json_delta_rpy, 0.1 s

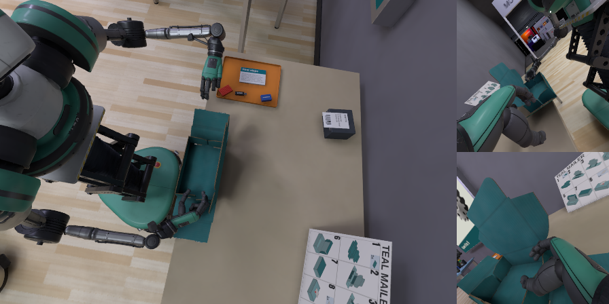R 435 -86 855, 3 97 -25, 99 0 12, 42, tips 20 20 124, 23 78 125, 8 77 125, -10 41 65, -21 39 58. L 402 328 936, 0 -34 -94, 0 94 -34, 62, tips 15 -8 125, 24 -85 126, 6 -86 125, -10 -40 66, -21 -39 59. Base. Camera 538 -208 1756, -1 33 -94, 98 17 5

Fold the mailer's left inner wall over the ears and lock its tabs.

{"right": {"grip": 0.49}, "left": {"position": {"x": 2.8, "y": -1.6, "z": -13.3}, "rotation": {"roll": -4.1, "pitch": -0.2, "yaw": 0.1}}}
